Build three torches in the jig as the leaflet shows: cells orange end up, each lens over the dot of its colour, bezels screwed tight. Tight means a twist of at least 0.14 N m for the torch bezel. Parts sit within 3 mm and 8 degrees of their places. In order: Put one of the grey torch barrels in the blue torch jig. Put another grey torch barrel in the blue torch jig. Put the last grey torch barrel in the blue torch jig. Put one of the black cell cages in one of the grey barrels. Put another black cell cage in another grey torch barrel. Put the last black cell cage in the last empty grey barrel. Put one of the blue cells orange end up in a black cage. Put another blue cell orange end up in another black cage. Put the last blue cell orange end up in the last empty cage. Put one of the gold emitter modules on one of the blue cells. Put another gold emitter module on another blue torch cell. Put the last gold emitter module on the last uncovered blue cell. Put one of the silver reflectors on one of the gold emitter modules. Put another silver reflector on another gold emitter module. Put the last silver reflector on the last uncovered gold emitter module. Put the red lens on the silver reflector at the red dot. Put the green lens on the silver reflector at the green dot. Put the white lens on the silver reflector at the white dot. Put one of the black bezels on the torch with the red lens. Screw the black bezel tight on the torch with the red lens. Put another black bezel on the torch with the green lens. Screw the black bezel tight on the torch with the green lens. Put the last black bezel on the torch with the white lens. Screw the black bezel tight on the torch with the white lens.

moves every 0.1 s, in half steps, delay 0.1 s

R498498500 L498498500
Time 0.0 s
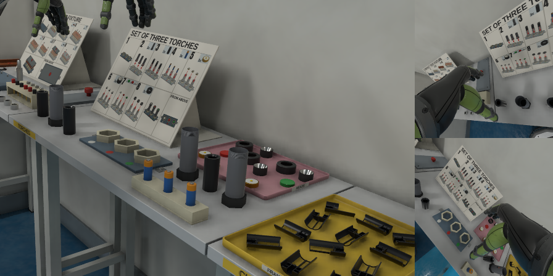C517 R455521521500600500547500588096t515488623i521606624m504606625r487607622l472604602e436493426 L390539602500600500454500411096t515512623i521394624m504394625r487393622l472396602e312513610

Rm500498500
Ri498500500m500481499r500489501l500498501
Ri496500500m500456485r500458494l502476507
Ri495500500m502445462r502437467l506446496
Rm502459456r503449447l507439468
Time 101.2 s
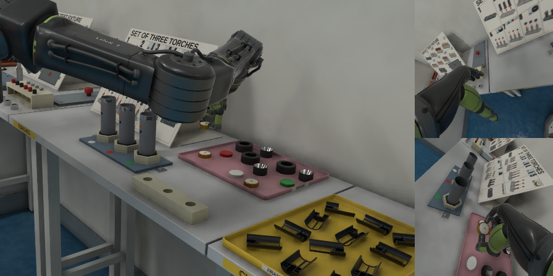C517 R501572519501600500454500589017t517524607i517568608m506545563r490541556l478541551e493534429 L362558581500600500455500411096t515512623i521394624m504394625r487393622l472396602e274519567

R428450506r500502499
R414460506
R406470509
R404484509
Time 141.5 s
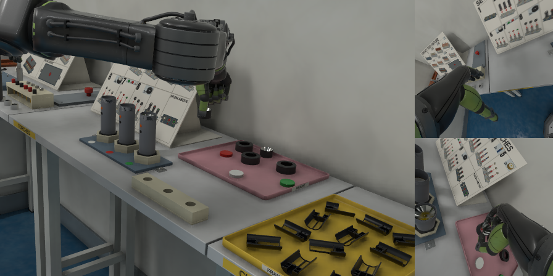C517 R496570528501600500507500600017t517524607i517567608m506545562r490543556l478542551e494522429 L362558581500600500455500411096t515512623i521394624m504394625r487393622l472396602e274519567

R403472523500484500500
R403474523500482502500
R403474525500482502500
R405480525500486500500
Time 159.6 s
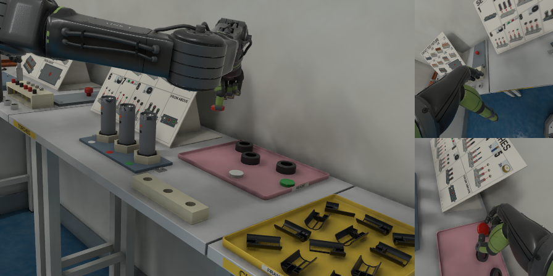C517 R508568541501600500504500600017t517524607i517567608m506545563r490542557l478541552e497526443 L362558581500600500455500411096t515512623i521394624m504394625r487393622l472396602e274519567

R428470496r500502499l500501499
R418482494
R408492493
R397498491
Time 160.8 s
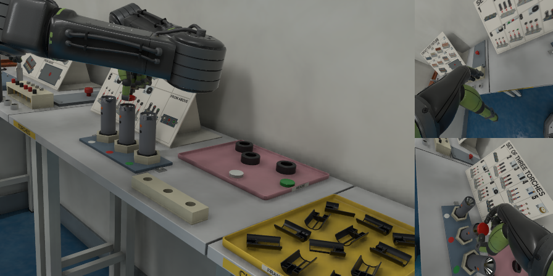C517 R457570539501600500505500600017t517524607i517567608m506545563r490543556l478542551e497530450 L362558581500600500455500411096t515512623i521394624m504394625r487393622l472396602e274519567

hold
hold
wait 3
R500500498
hold
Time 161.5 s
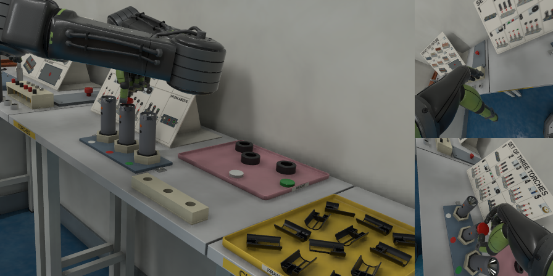C517 R457571539500600500505500600017t517524607i517567608m506545563r490543556l478542551e497530450 L362558581500600500455500411096t515512623i521394624m504394625r487393622l472396602e274519567

hold
hold
R500500502
R500504504498500498500t500503498i501495498r500500501
R502508504m500500501l501499501
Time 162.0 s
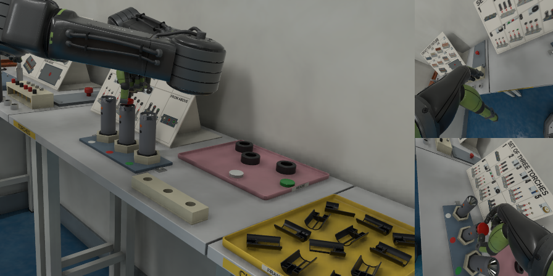C517 R457571539501600500505500600017t517524607i517567608m506545563r490543556l478542551e497531451 L362558581500600500455500411096t515512623i521394624m504394625r487393622l472396602e274519567

R504508502t499502498r500499501
R502506500m500500502r500499501
R500502498t499502499i500497499m500500501
R498500498t500501500i500499500m500500499r500501500
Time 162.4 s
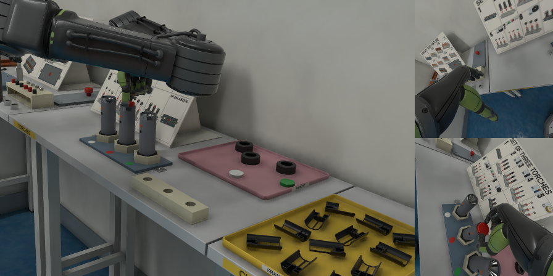C517 R458573540501600499505501600017t517524607i517567608m506545565r490542557l479541552e497531451 L362558581500600500455500411096t515512623i521394624m504394625r487393622l472396602e274519567

R498500498t500499500i500501500m500500499
Rt500496500i500503500
Rt500495501i500505500
Rt500497500
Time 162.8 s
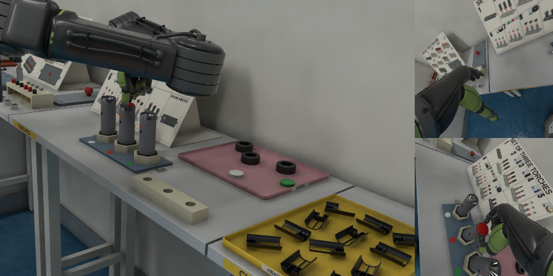C517 R457573540501600499505501600021t517521607i517570608m506545564r490543557l479541552e497531451 L362558581500600500455500411096t515512623i521394624m504394625r487393622l472396602e274519567

hold
hold
Rt500501500m500499504r500498503l500499502
R500496498t499498500i499503500m500500506r500499503l501497503
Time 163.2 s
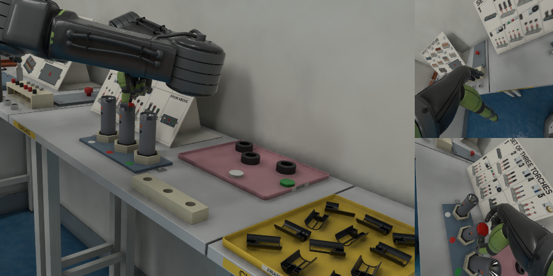C517 R457574540501600499505501600023t517520607i517572608m506544564r490543558l479541552e497531451 L362558581500600500455500411096t515512623i521394624m504394625r487393622l472396602e274519567

R500484498m500500506r500497504l500499505e502490498
R502468498m500500506r500497504e502484500
R510454493m500499505r500498504l500500502e504478492
R521448489500502500500r500500502l500500502
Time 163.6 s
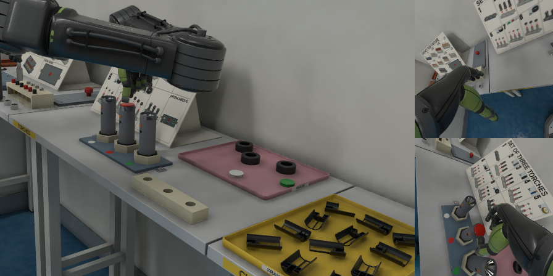C517 R458568539501600499505501600026t516519607i516575608m506544572r490539563l478540557e497528451 L362558581500600500455500411096t515512623i521394624m504394625r487393622l472396602e274519567

R539456482500506500500r500500502
R555472475500510500500r500501502l500500502
R572492468500512500500
R584508466500516500500
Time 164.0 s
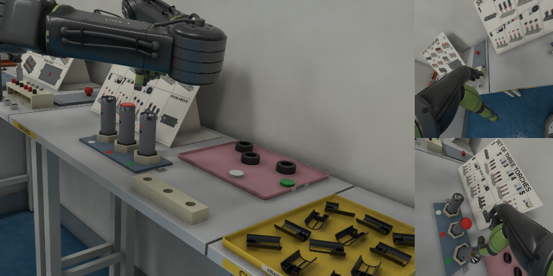C517 R470562534501600499511500599026t516518607i516575608m506543574r490540565l478539559e497524441 L362558581500600500455500411096t515512623i521394624m504394625r487393622l472396602e274519567

R590520463500518500500
R592526461500518500500
R592530461500518500500
R590528461502518500500
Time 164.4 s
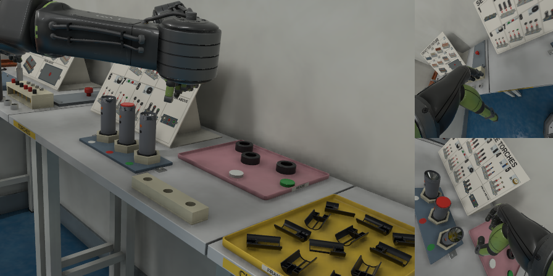C517 R491567526500600499525501597026t516518607i516575608m506543574r490540566l478539559e494521427 L362558581500600500455500411096t515512623i521394624m504394625r487393622l472396602e274519567

R590526461502518500500
R590526463500518500500
R590528463500518500500
R590528463500518498500
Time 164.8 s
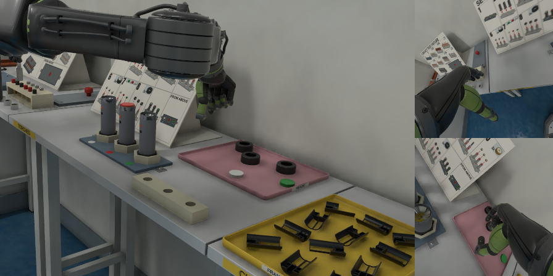C517 R511574517500600500538500593026t516518607i516575608m506543574r490540566l478539559e491518420 L362558581500600500455500411096t515512623i521394624m504394625r487393622l472396602e274519567

R590528461500520498500
R590528461500520498500
R590528463500518500500
R588530463500518500500
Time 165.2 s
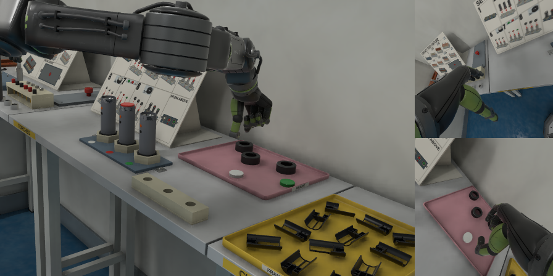C517 R531581509500600500551500586026t516518607i516575608m506543574r490540566l478539559e491518419 L362558581500600500455500411096t515512623i521394624m504394625r487393622l472396602e274519567

R586534463502518498500
R580540466500514498500
R565548473500510498500
R547550480500506498500
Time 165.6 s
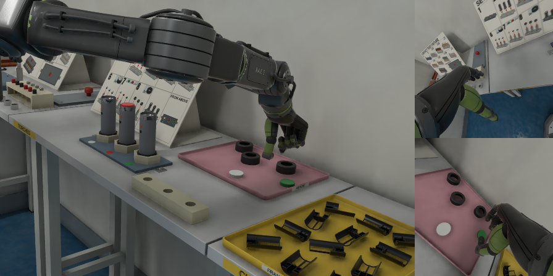C517 R549590501500600500560500580026t516518607i516575608m506543574r490540566l478539559e492522423 L362558581500600500455500411096t515512623i521394624m504394625r487393622l472396602e274519567

R526540491500504498500
R508528496
R500514498
hold
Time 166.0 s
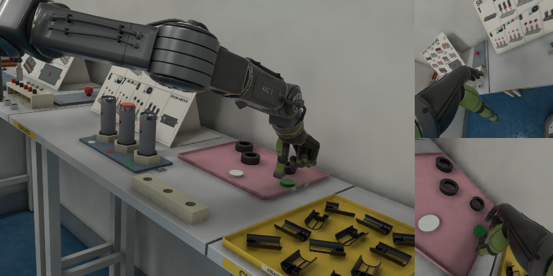C517 R553597500500600500561500579026t516518607i516575608m506543574r490540566l478539559e493524426 L362558581500600500455500411096t515512623i521394624m504394625r487393622l472396602e274519567

hold
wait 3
R496496502
hold
R496496500
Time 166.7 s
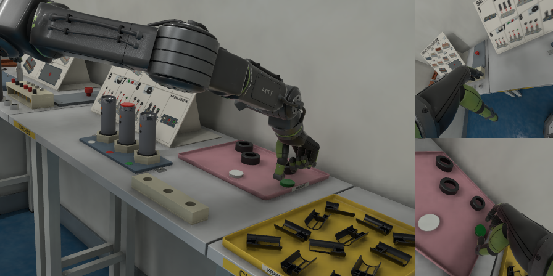C517 R553597500500600500561500579026t516518607i516575608m506543574r490540566l478539559e493524426 L362558581500600500455500411096t515512623i521394624m504394625r487393622l472396602e274519567

hold
hold
R500506498
R500516496
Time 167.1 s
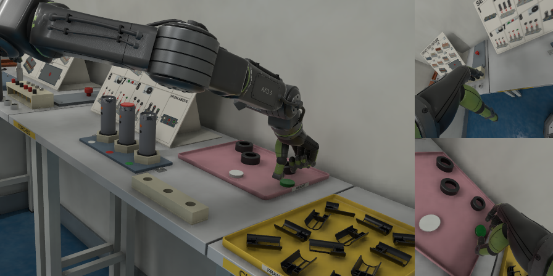C517 R553599500500600500561500579026t516518607i516575608m506543574r490540566l478539559e493524426 L362558581500600500455500411096t515512623i521394624m504394625r487393622l472396602e274519567

R500518496
R500514498t501505500i501495500
R500508500
R498504500i501495500
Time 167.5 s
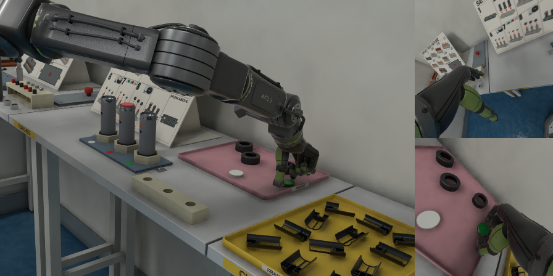C517 R553602500500600500561500579021t517522607i517571608m506543574r490540566l478539559e493526427 L362558581500600500455500411096t515512623i521394624m504394625r487393622l472396602e274519567

Rt500502499i500495500
Ri500496500
Rt500502500
Rt500499500
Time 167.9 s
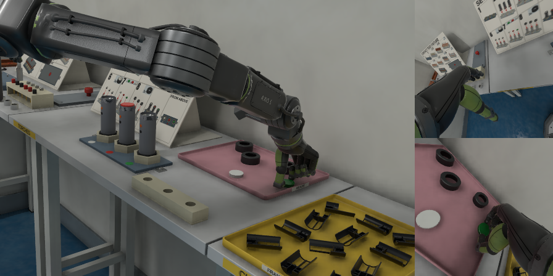C517 R553602500500600500561500579017t517524607i517567608m506543574r490540566l478539559e493526427 L362558581500600500455500411096t515512623i521394624m504394625r487393622l472396602e274519567

Rt500502499i500497498m500500499r500500499l501500499
Rt500503499i501496498m500500497r500500497l501500497
Rt501505499i501495499
R498496498t500504499i501495499m500500497r500500497
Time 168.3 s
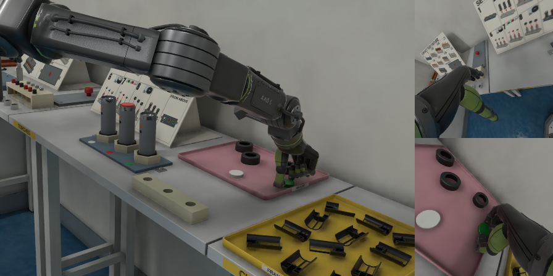C517 R553602500500600500561500579016t517524607i517567608m506543571r491540563l479539557e493526427 L362558581500600500455500411096t515512623i521394624m504394625r487393622l472396602e274519567

R498492498t500502499i500496499m500500497r500500497l500500498
R496484500m500500497
R490468499r499501498l500501498
R480456495500498500500m500501499l500501499
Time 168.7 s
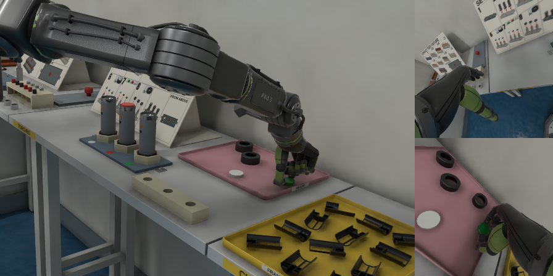C517 R552599500500600500561500579016t517524607i517567608m506543568r490540560l479540555e493524425 L362558581500600500455500411096t515512623i521394624m504394625r487393622l472396602e274519567

R456450492500494500500
R433448487500488500500
R417452484500484500500
R407458483500482502500r500501500e473466445
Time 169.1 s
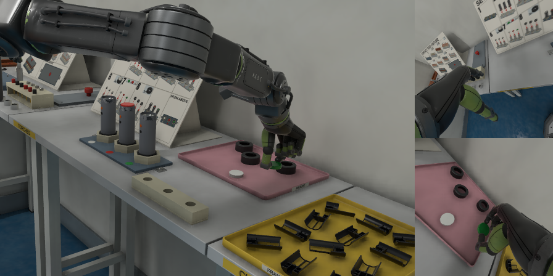C517 R539589497501600500555499584017t517524607i517567608m506544568r490541560l478540554e489516416 L362558581500600500455500411096t515512623i521394624m504394625r487393622l472396602e274519567

R403462483500480502500m500500499
R403462487500478502500t500503498i501495498r500501499l500500499
R404464495500478502500m500500498r500501498
R404464505500478502500t499504498i501494497m500500497l500501498
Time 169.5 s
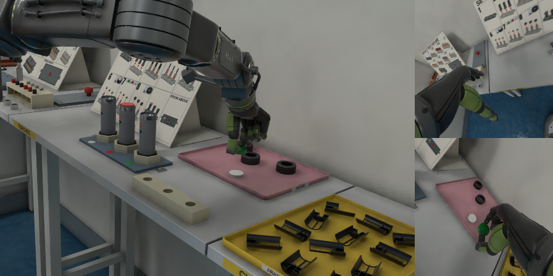C517 R518581495501600500541499591017t518524607i517567608m506544567r490542559l478541554e482509406 L362558581500600500455500411096t515512623i521394624m504394625r487393622l472396602e274519567

R405462517500478502500r500501498
R407462527500480502500m500501498r500501498l500501498
R412462537500480500500
R416462546500478500500
